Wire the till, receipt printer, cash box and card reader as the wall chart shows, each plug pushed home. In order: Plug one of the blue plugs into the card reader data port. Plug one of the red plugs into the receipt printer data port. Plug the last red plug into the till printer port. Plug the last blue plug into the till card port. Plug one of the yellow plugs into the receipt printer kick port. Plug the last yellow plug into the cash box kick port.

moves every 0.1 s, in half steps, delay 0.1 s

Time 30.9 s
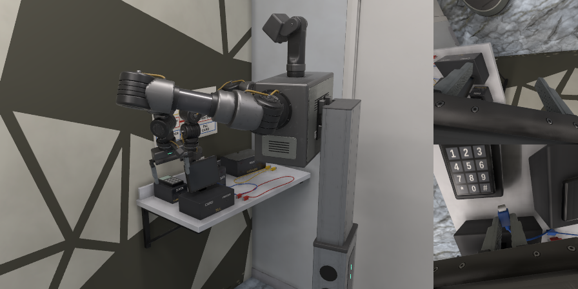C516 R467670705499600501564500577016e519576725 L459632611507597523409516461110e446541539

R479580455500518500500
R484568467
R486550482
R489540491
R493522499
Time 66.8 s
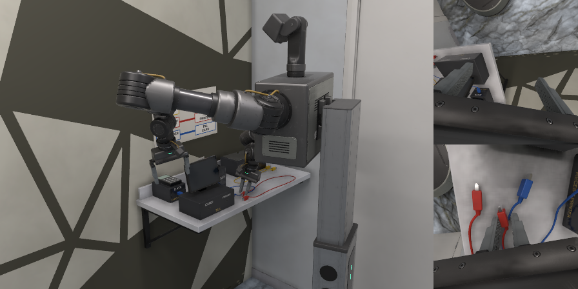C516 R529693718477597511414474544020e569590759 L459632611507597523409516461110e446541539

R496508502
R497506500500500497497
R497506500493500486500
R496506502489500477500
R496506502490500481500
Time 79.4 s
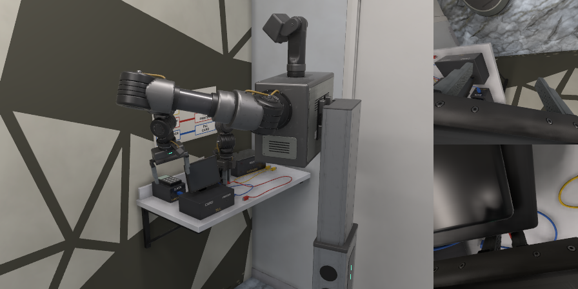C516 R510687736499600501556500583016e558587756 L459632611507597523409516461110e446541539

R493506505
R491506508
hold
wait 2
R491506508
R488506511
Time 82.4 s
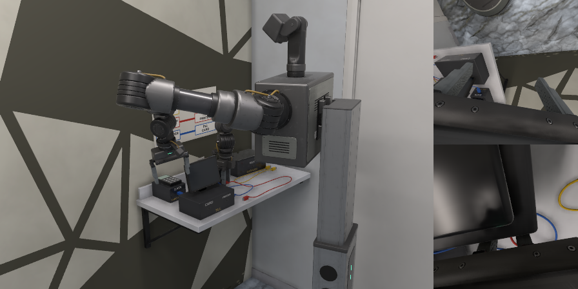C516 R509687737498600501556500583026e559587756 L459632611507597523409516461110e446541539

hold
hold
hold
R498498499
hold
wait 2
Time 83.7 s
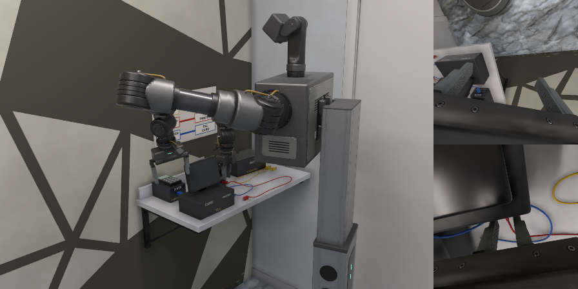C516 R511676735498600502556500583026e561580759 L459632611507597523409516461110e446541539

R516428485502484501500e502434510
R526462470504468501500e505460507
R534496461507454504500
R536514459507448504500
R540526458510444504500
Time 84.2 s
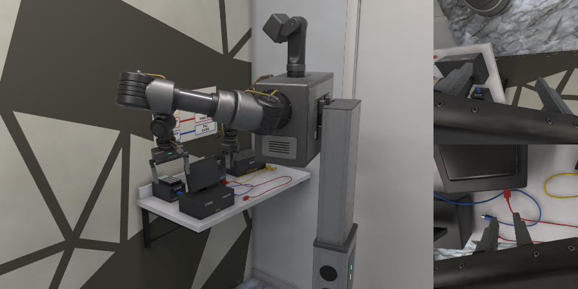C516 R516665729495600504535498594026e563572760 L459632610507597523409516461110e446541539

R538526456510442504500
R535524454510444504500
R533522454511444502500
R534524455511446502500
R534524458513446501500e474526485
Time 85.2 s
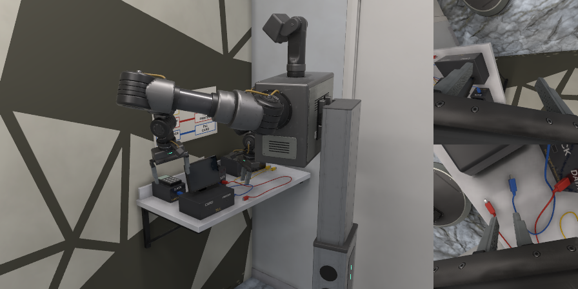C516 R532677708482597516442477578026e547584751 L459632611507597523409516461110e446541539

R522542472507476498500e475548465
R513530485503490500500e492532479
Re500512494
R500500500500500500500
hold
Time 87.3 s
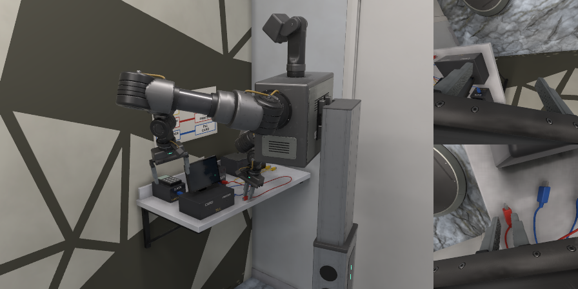C516 R534692703481597518431474567020e549597747 L459632610507597523409516461110e446541539

R496506505
R493504508
R489506509
R491508508
R493510505
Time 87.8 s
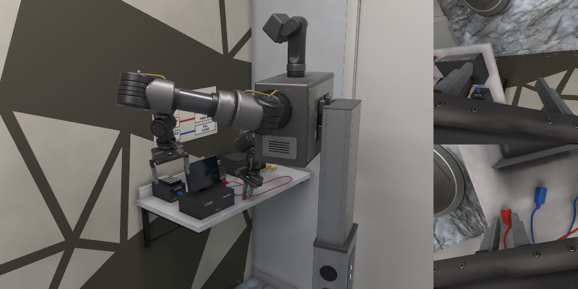C516 R532693705480596518431473567021e550596748 L459632611507597523409516461110e446541539

R497512503
R497510503
R499506504498500499497
R499506502489500488507
R497506503483500480507
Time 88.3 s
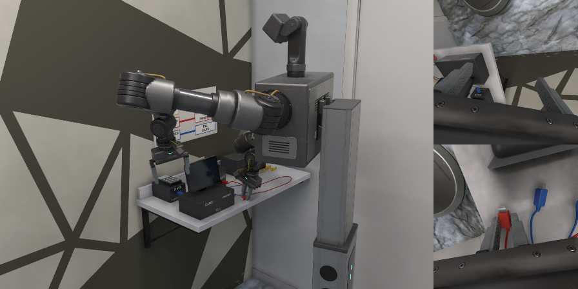C516 R531695705484598515430478568019e552596750 L459632610507597523409516461110e446541538

R497506503485500484500
hold
hold
R499500502502500501490
hold
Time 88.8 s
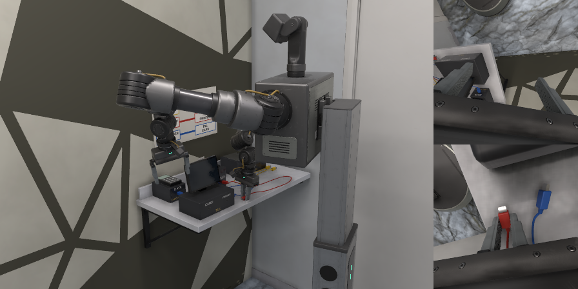C516 R531695706491599508429488569016e554594751 L459632610507597523409516461110e446541538

R496502502
hold
hold
hold
R501482493499512502500
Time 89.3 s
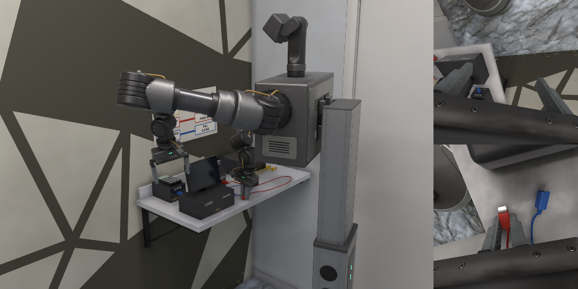C516 R531695706491599508429488569016e554594751 L459632611507597523409516461110e446541539

R503464484496528502500
R504458471494542500500
R502464462494552500500
R497472455493558499500
R494478455493560499500
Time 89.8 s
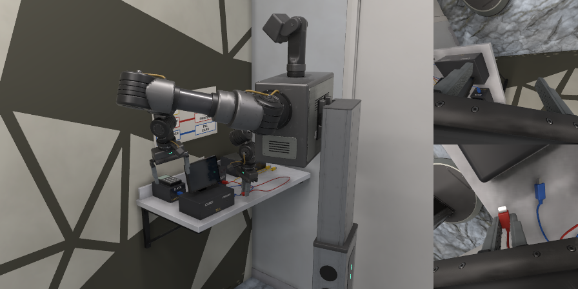C516 R531687699492600506458491591016e547592748 L459632611507597523409516461110e446541539

R489482455494560500500e450494466
R486482456494558500500e450492464
R483484453494558500500e451492462
R480488453493560499500e446478458
R477490456496560499500e448480457
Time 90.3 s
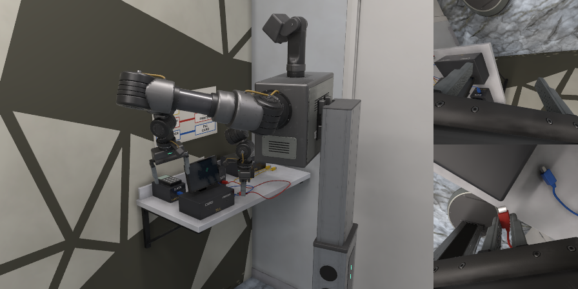C516 R527683687495600504509496600016e535589740 L459632611507597523409516461110e446541539

R479494457496558499500e459492461
R477496456496560499500e468502467
R475500459494560498500e474506466
R472506462496558499500
R470516468496554499500
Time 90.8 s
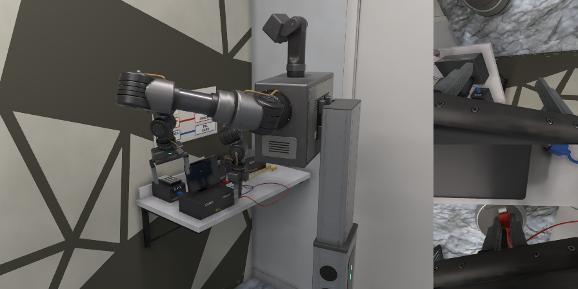C516 R520682677498600502557500582016e526589731 L459632611507597523409516461110e446541539

R475522480498536499500
R481526494
R490518502
hold
R500500500
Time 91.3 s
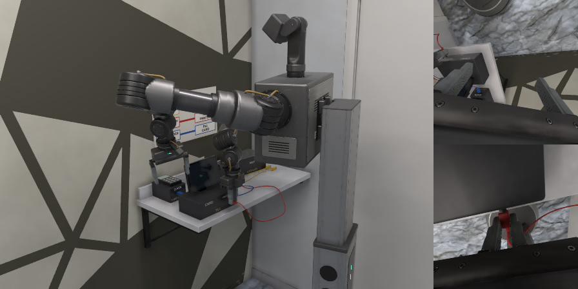C516 R516687675499600502569500572016e525593728 L459632611507597523409516461110e446541538

hold
hold
hold
hold
hold
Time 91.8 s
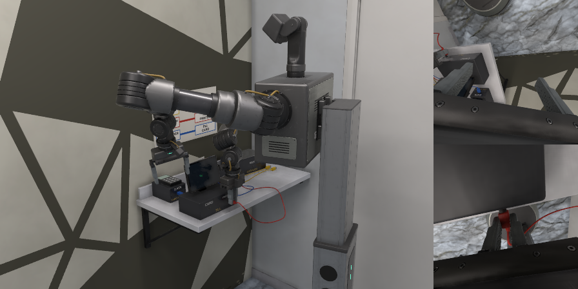C516 R516687675499600502569500572016e525593728 L459632611507597523409516461110e446541538

hold
hold
hold
hold
hold
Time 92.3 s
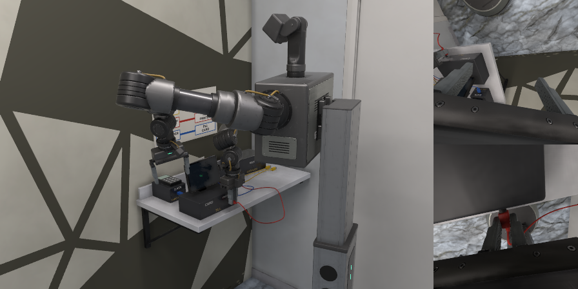C516 R516687675499600502569500572016e525593728 L459632611507597523409516461110e446541538

R496498505
R492498509
R489498509
R492500506
R495502506
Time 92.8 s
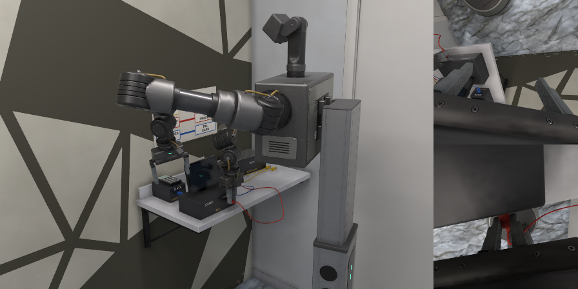C516 R514687676499600501569500572016e526592729 L459632611507597523409516461110e446541538

R495504506
R495506506
R495506509
R495506509
R494508510
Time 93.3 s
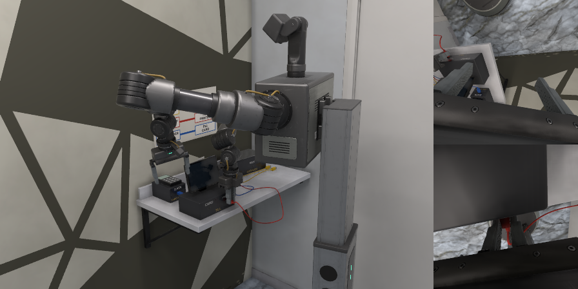C516 R514687676499600501569500572016e526592729 L459632610507597523409516461110e446541538

R494508510500502500500
hold
hold
R492508512
R490508515
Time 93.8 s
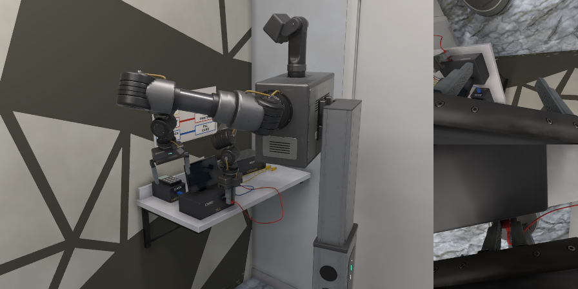C516 R513687676499600501570500572016e527592730 L459632610507597523409516461110e446541538

R488508516
R488506516
hold
hold
hold
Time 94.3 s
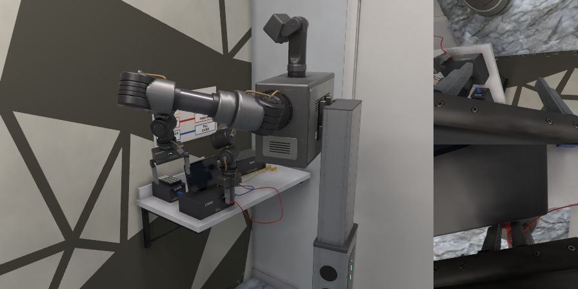C516 R512687677499600500570501572016e527592730 L459632610507597524409516461110e446541538

R496504507
R502502501
R504502498
R507502495
hold
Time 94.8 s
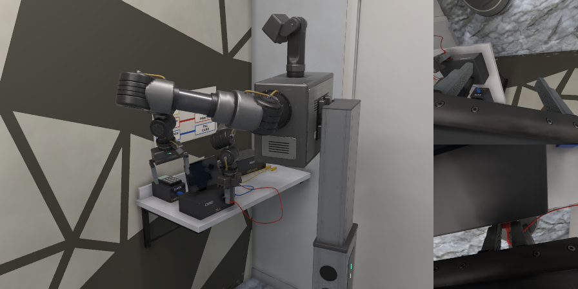C516 R512687677498600501570500572016e526592730 L458632611507597523409516461110e446541539

hold
R501498498500500500500
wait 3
R500500500
hold
hold
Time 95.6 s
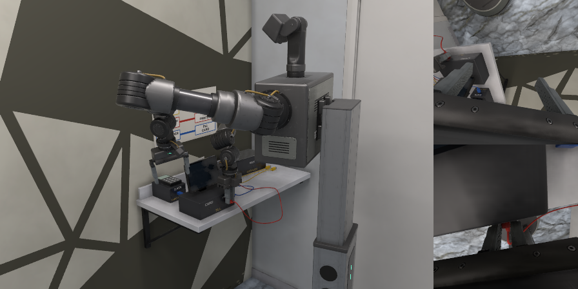C516 R512687677498600502570500572016e526592729 L459632611507597523409516461110e446541538

hold
R501500498500500500515
R501500498500500500510
hold
hold
hold
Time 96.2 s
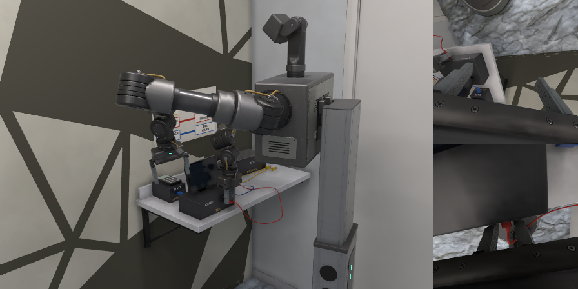C516 R513687677498600502570500571026e526592729 L459632611507597523409516461110e446541538

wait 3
R502500501
R502500501498498499500
R502500501
hold
hold
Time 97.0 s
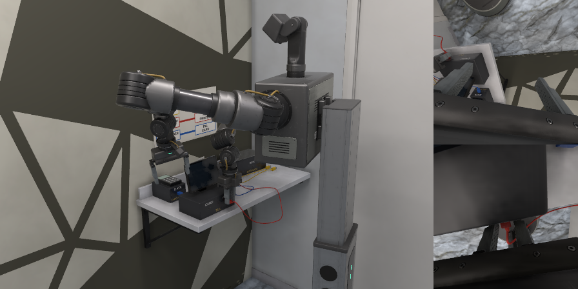C516 R513687677499600501569500572026e527592730 L459632611507597523409516461110e446541538

R504488495
R508474494
R509452492e478450491
R507434492e473426495
R504414493e477422496
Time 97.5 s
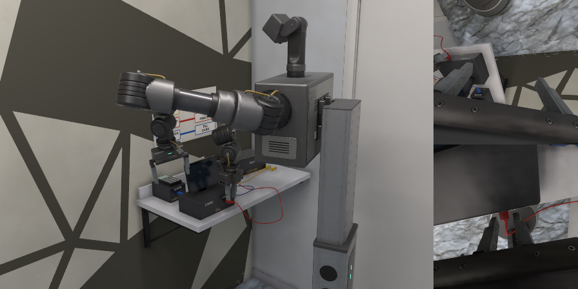C516 R514679676498600501569501572026e523584729 L459632611507597523409516461110e446541538

R503406497501498498500e489434506
R495416514497486497500e510442525
R490434536494472498500e531448549
R489458557491458498500e552460568
R493478568489448498500e565478571
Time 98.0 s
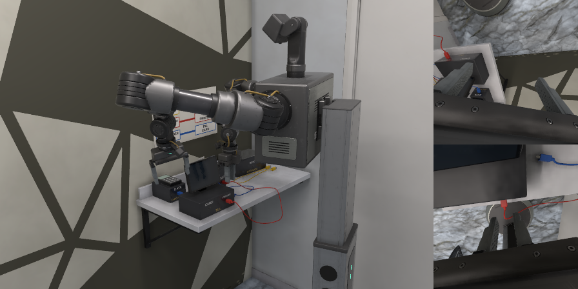C516 R513660681499600498556502583026e528570737 L459632610507597523409516461110e446541538

R498494572487444499500e576488575
R500504572487444502500
R503512569487444502500
R504516565488446505500
R505528563486444507500
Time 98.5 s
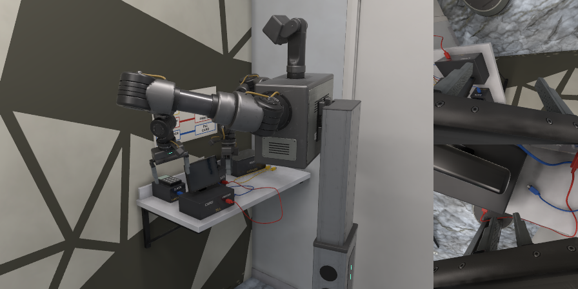C516 R514661699502599487511513599026e546569753 L459632611507597523409516461110e446541538

R504536562486444507500
R504544559486446507500
R503550551486446509500
R502556537486446509500e519524506
R502558525488448511500e510522501
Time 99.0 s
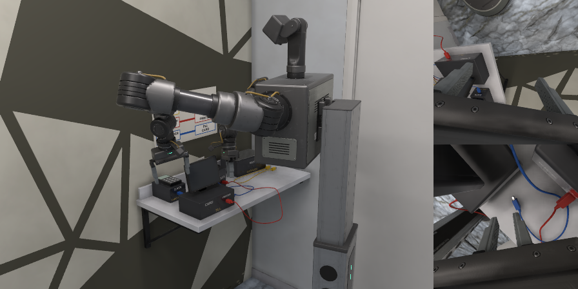C516 R515673713504597476463524590026e557575758 L459632611507597523409516461110e446541538

R504558517491464508500
R506556511495482506500
R503534505497492503500
hold
hold
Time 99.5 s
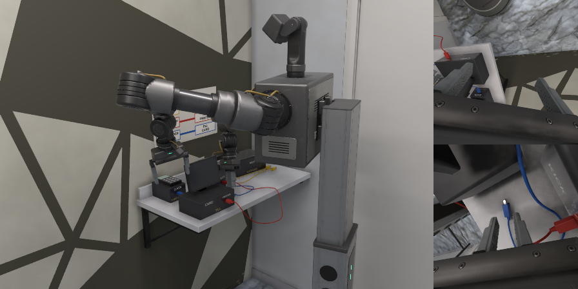C516 R516683715505596472447526580026e557580757 L459632611507597523409516461110e446541538

hold
hold
R500500500
R500504500501500498494
R500516500504500495500
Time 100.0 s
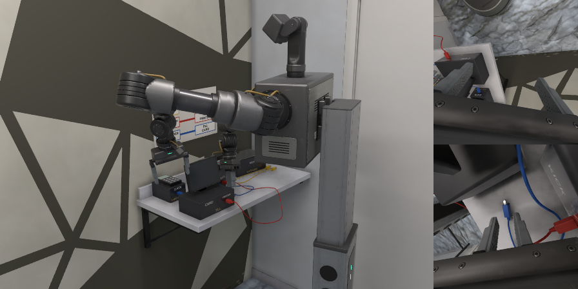C516 R516684715505596472447526581026e557581757 L459632611507597523409516461110e446541538

R498528499506500490500
R498536499508502488500
R498534499508502488500
R500522500507500492500
hold
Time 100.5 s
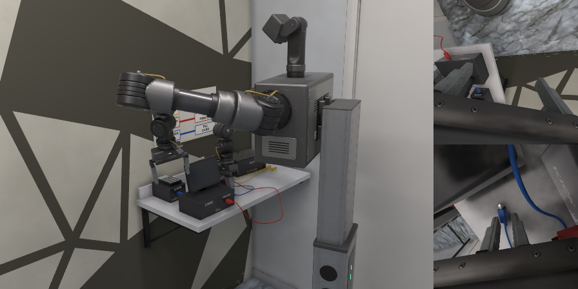C516 R515691715513597477450526582020e549585752 L458632611507597523409516461110e446541538

hold
R503500500
hold
hold
R500510500
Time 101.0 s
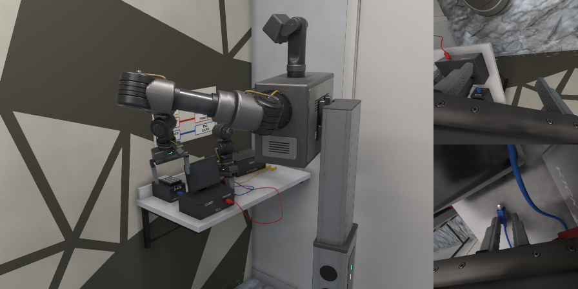C516 R516691715513597478449526582020e549585752 L459632611507597523409516461110e446541538

R503518500
R503516500
hold
R505508497
R508506494
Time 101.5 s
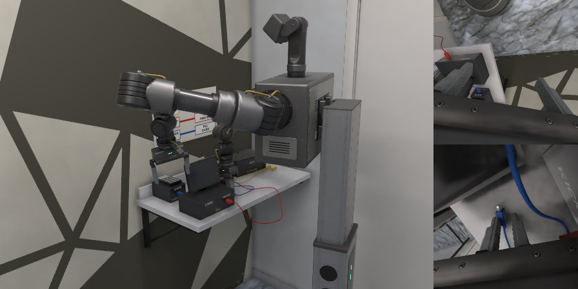C516 R516692715513597478449526582020e549586751 L459632610507597523409516461110e446541538

R509508492
R511510491
R509514492
R507518495
R504516501
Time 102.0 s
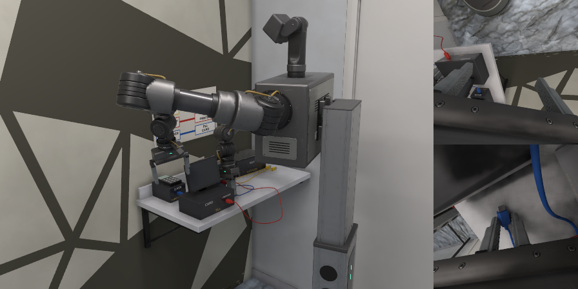C516 R517694713513597478449526582020e549588751 L459632610507597523409516461110e446541538

R500510500
R496506507505500504500
R491508513510500506500
R488508516516500512500
R488508516518500513503
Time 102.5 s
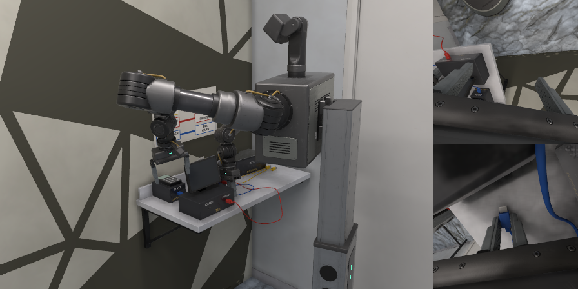C516 R517695714510598484448519584019e549588751 L459632610507597524409516461110e446541538

R492506512513500509481
hold
R498504506
R499504504
hold
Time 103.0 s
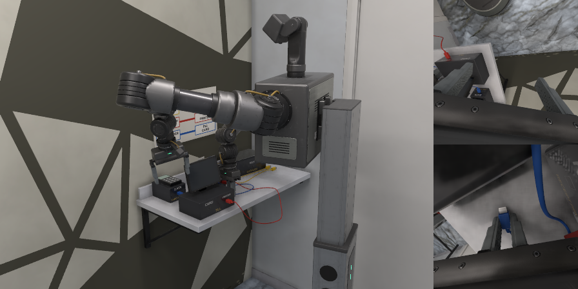C516 R516695715506599490448512585016e549588751 L459632610507597523409516461110e446541538

hold
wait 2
R522482514500504500500
R544460526500510500500
R560442513503524500500
R566440483504538498500e540466527
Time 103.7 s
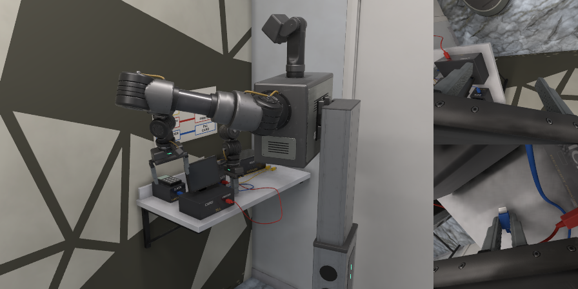C516 R523689718505599490455511588016e557583756 L458632611507597523409516461110e446541538

R565446445507550498500
R555452413507554498500
R534464389507556498500
R512474380507556498500
R481486379507556498500e370514409
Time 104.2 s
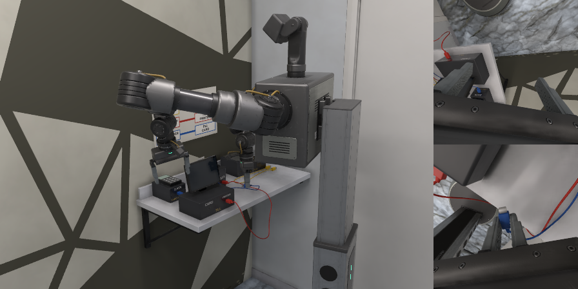C516 R534678696502600494499506600016e549583752 L459632611507597523409516461110e446541538

R454494385506556500500
R437498393506558500500
R431500402504558501500
R424500414506558502500e417492395
R419504423505556504500e427478398
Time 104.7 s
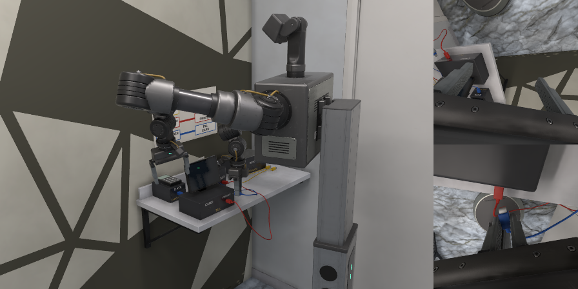C516 R518677670500600499547501588016e521584727 L459632611507597523409516461110e446541539

R413512429505548504500e442488406
R418522436503538503500e461510417
R434528447502522501500
R451532462
R469536481
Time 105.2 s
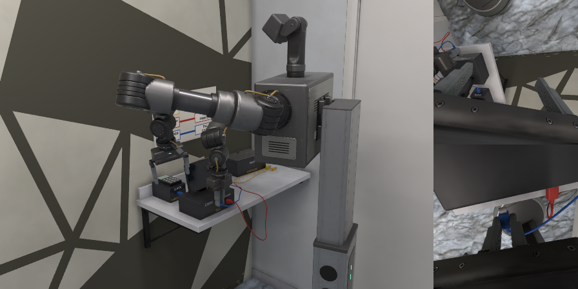C516 R499683656499600502569499572016e511586707 L459632610507597523409516461110e446541538

R483532495
R493520502
hold
hold
R500500500
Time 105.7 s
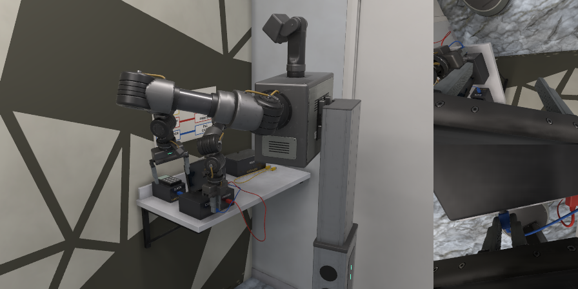C516 R497687655499600502569500572016e511589706 L459632611507597523409516461110e446541538

R500500500500502500500
hold
hold
hold
hold
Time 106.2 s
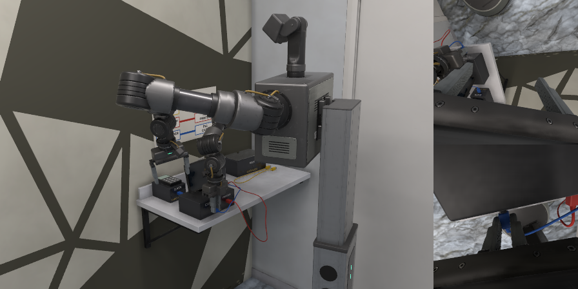C516 R497687655499600502570500572016e511589706 L459632611507597523409516461110e446541538

hold
hold
hold
hold
hold
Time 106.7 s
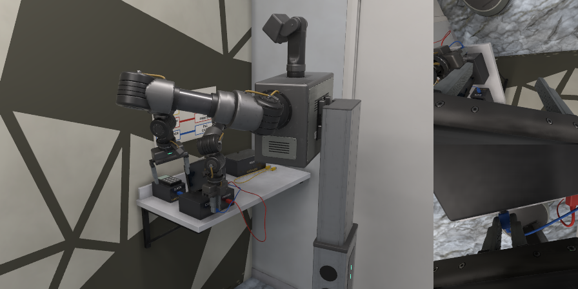C516 R497687655499600502570500572016e511589706 L459632611507597523409516461110e446541538

hold
R493498502
R489496504
hold
hold
R500500500
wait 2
R497500503
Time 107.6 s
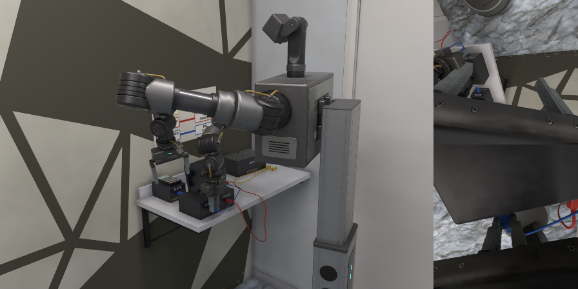C516 R495687656499600502570500572016e511588706 L459632611507597523409516461110e446541538

R493500505
R493502505
R495502503
hold
R496504505
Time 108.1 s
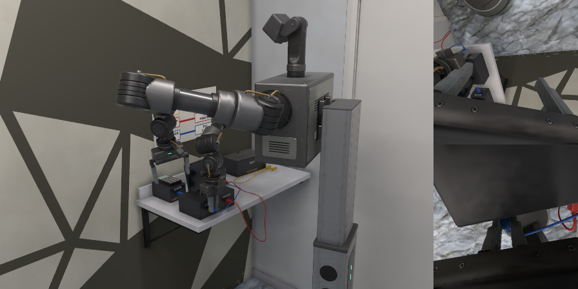C516 R494687656499600502570500572016e511588706 L459632610507597523409516461110e446541538

R495504506
R493506508
hold
R493506508
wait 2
R492506509
R489506512
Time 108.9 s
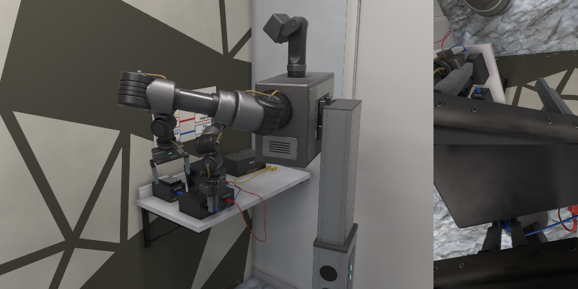C516 R494687657499600502570500572016e511588706 L459632610507597523409516461110e446541538

R485504514
R484504515
hold
hold
R491504511
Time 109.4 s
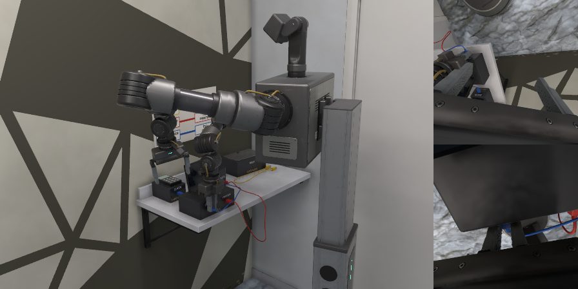C516 R493687658500600501569500572016e511588707 L459632610507597523409515461110e446541538

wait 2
R495500506
R499498502
R501498498
R504498495
hold
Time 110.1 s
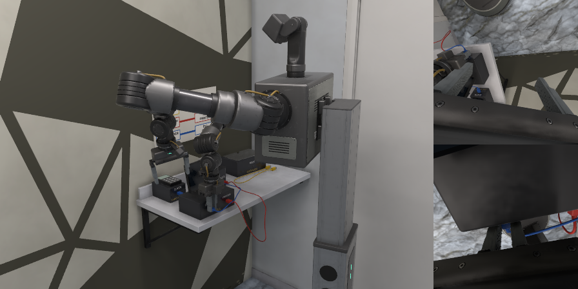C516 R493687658499600502570500572016e511588706 L458632611507597523409516461110e446541539

R505498497
hold
hold
R501498498500500500500
hold
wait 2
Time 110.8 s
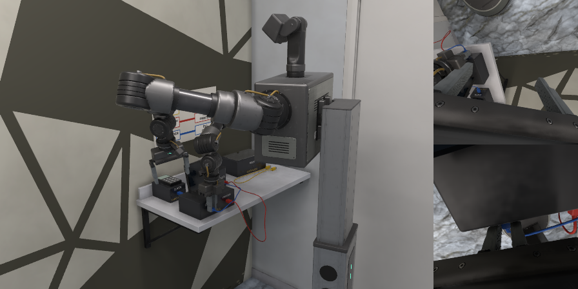C516 R493687658498600502570500572016e511588706 L459632611507597523409516461110e446541538

R501500498500500500515
R501500498500500500510
hold
hold
hold
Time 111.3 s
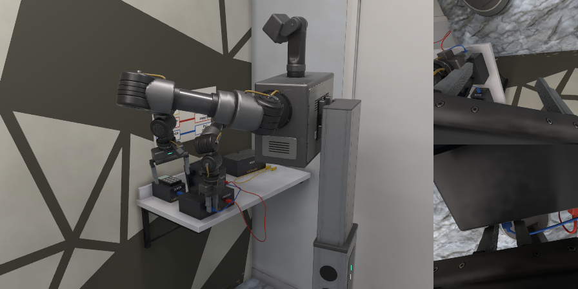C516 R493687657498600502570500572026e511588706 L459632611507597523409516461110e446541538

hold
R504486498
R508468497
R510448495
R508432497
R504414498e486416504
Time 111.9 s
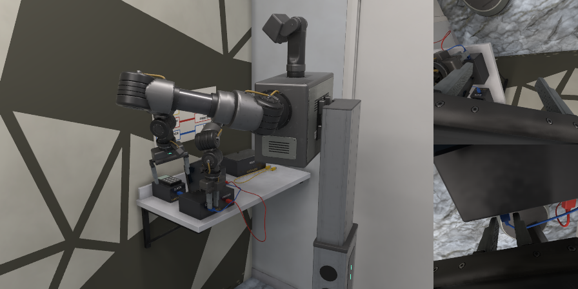C516 R494680656498600502570500572026e510582707 L459632611507597523409516461110e446541538

R506410505e489408506
R522430533e506428535
R542462567e529462573
R555484589e541482587
R560494593e548488590
